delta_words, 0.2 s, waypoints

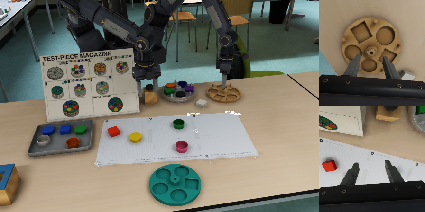R -69 588 1055, 0 100 0, 92 0 39, 59. L 303 650 1244, 0 100 0, -28 0 -96, 50. Base. Camera 722, -2 53 85, 100 3 0

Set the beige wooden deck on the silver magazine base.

R left 41 down 1 near 29 cw 8 L tipaway 0
